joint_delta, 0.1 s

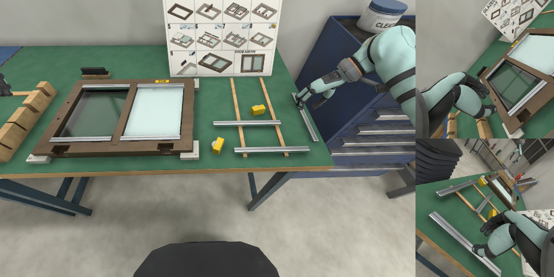R joints 59 62 -25 71 143 -115 -34, 558 -334 53, 0 1 -100, 3 100 1, 29, tips 13 18 104, 18 60 106, 3 61 105. L joints 68 123 -46 121 119 -64 46, 443 403 204, 0 0 -100, -100 0 0, 24, tips 13 -21 105, 17 -58 105, 3 -58 105. Torso joints 177. Base. Camera 183 -2 431, 56 -2 -83, -3 -100 1

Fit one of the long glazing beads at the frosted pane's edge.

R495491500475492490467500t500500500i500500500m500500500 L500501500500501500500499t500500500i500500500m500499500 B500500500
